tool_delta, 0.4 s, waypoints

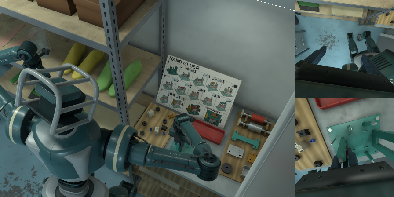R 133 1342 761, 1 100 0, 88 -1 -48, 19. L -483 989 857, 0 100 0, 80 0 -60, 110. Base. Camera 1421, -2 79 62, 100 2 0

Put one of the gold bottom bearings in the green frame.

R500500500500500500511 L500500500 B500500500
